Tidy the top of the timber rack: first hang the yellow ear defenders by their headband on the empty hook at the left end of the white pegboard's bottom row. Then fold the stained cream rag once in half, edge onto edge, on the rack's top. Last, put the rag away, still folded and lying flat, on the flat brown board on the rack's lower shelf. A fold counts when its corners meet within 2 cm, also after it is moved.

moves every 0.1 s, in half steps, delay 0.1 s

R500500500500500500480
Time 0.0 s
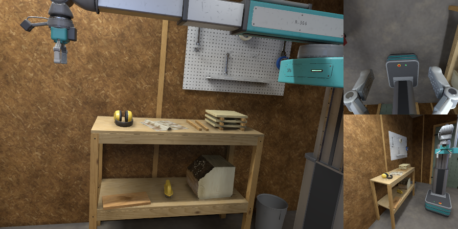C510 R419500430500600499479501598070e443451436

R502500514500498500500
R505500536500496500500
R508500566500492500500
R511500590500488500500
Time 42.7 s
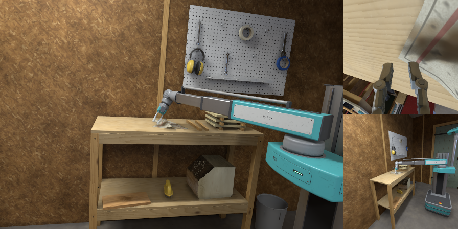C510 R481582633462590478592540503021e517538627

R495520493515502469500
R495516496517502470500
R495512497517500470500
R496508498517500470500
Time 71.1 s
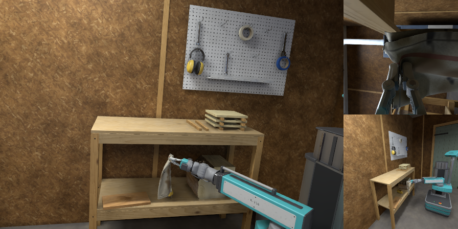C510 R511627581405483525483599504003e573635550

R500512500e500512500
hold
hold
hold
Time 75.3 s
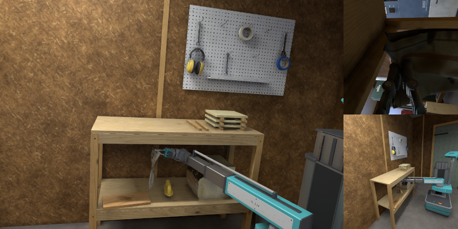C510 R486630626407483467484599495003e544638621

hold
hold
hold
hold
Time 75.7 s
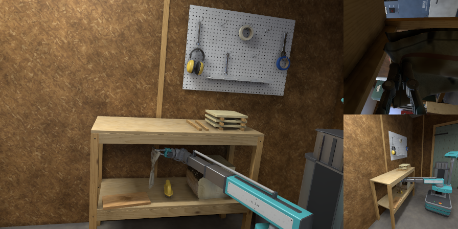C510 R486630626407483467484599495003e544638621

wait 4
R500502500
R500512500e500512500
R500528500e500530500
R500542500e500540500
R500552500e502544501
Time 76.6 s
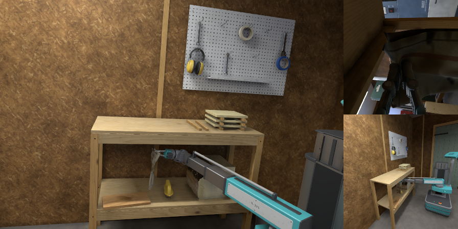C510 R486633626407483467484599495003e544641621

R500558500e502544501
R500552500e502544501
R500548500e500544500
R500540500e500544500
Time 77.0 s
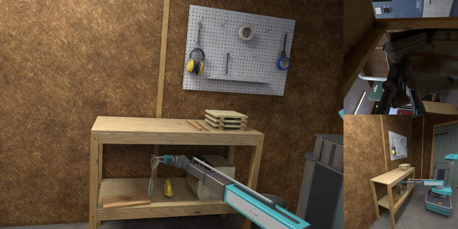C510 R486644626407485466485599495003e545651621

R500526500e500534500
hold
hold
hold
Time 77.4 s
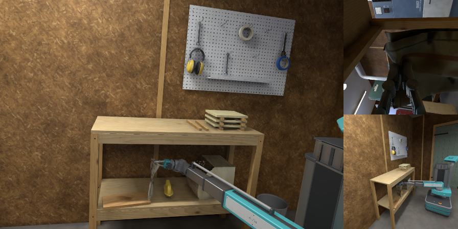C510 R486650626407483467484598494003e544658621

hold
hold
R485506495502500496500
R468514489502500492500
R450524484504500487500
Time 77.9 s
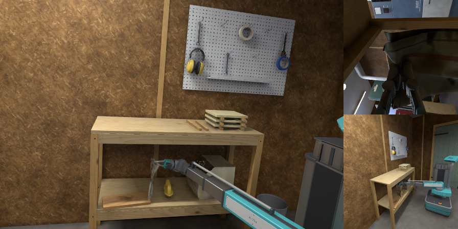C510 R485650625407484466485599495003e543658621

R440534482507500481500
R435540479509500478500
R435544479510500476500
R439546479509500473500
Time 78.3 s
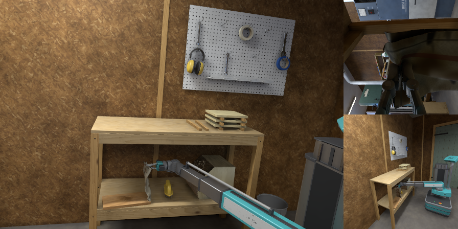C510 R472657621406498466498600499003e533658618

R443548481509500473500
R446548483511500474500
R448548483511500474500
R449548482509500473500
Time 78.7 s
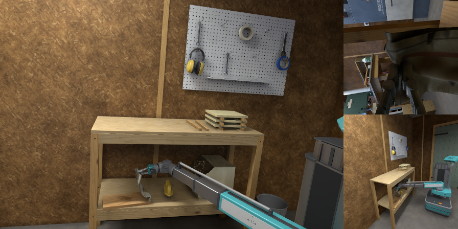C510 R459667617408518466517598507003e520658615

R450548484510502471500
R451546483511500474500
R452544483511500474500
R452544485509500473500
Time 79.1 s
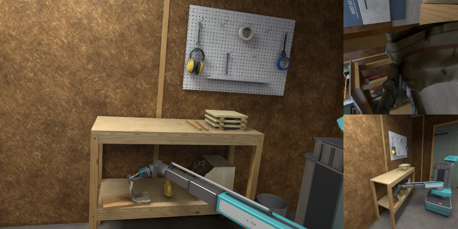C510 R448677613414539469537592514003e507658611

R453542486509500473500
R456540485511500474500
R458540486511500474500
R461538488510500471500
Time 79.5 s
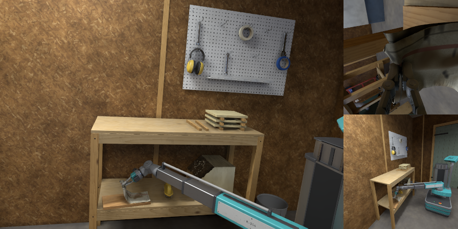C510 R437686610423558472554582520003e493658607

R464536487510500471500
R466532488511502474500
R468532489511500474500
R471530490509500473500
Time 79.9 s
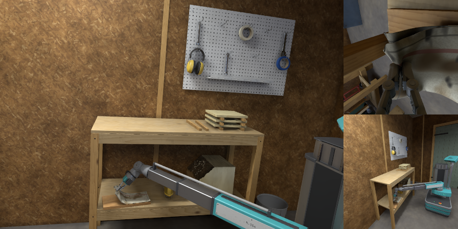C510 R429694607437574478570567525003e479658602

R472528493509500473500
R477526493511500474500
R480524495511500474500
R481520493509500473500
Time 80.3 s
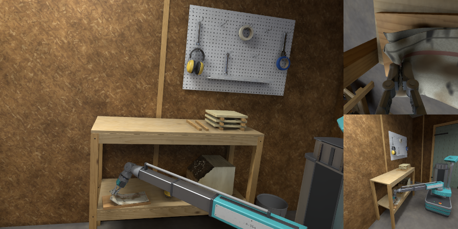C510 R423700605454587483582549530003e466658599

R484518497509500473500
R486516497511500474500
R487512496511500474500
R490508497508500479500
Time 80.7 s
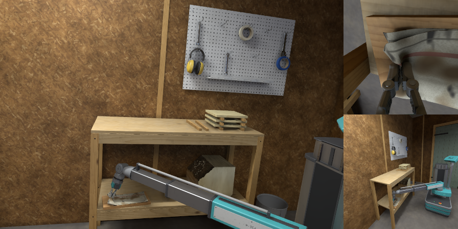C510 R419704604472595490590530533002e454658595

R496506498505502485500
R500502500
R500500500501500498500
R500500500
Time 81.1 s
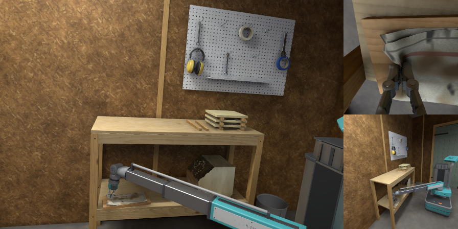C510 R418706604483598494593518533002e447658593

hold
R500500500500500500519
hold
hold
hold
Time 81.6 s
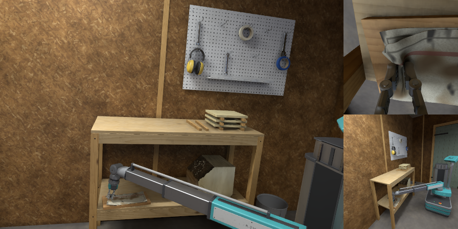C510 R418706604483598494593517533011e447658593

hold
hold
hold
R500498500497500505500
R500494500495500515500
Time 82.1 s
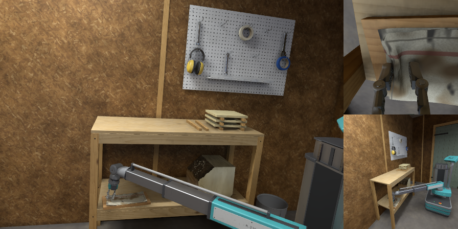C510 R418706604483598494593518533022e447658593

R500490500491500522500
R500484500489500528500
R500480500489500532500
R502476501489500532500
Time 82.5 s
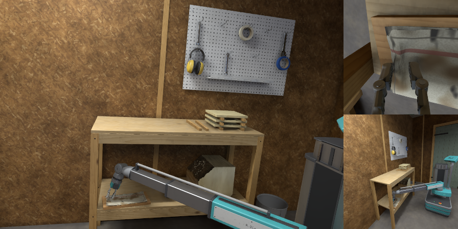C510 R418703604466593487588537531022e454658596

R504472502489500532500
R505468498489498532500
R522466491489498532500
R543466481490500530500
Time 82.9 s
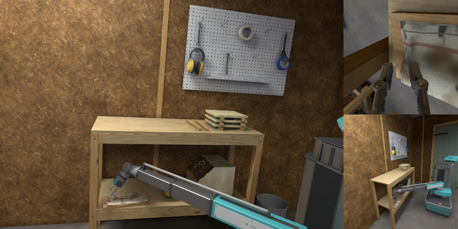C510 R419697604444581480576559528022e465658599

R563474466491500522500
R577486457497500512500
R583494454497500505500
R579498452499500502500
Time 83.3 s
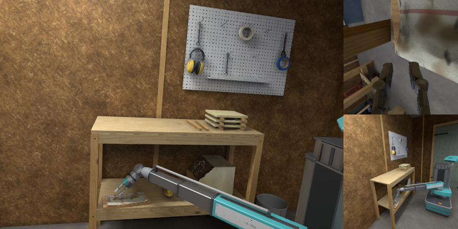C510 R434692596434571476567570524022e483658594

R564502460
R545502471
R522500486
hold
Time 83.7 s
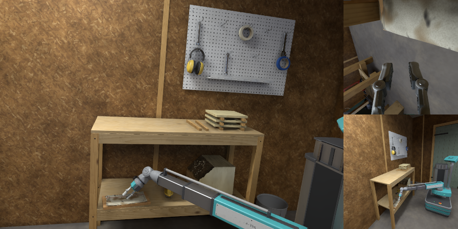C510 R446692588433571476566571524022e498658585

hold
R500500500
hold
hold
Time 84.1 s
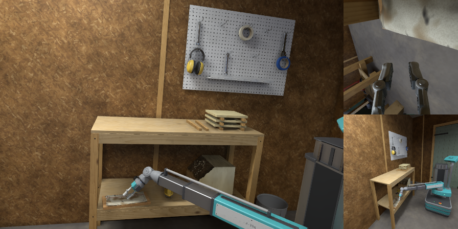C510 R447692588433571476566571524022e499658585

hold
hold
hold
hold
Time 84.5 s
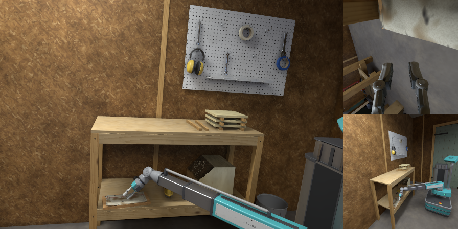C510 R447692588433571476566571524022e499658584

hold
hold
hold
hold
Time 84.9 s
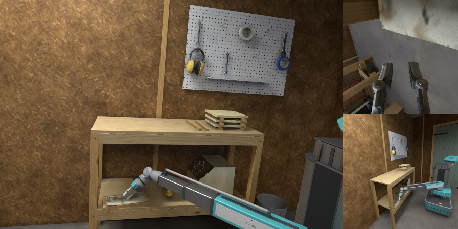C510 R447692588433571476566571524022e499658584

done
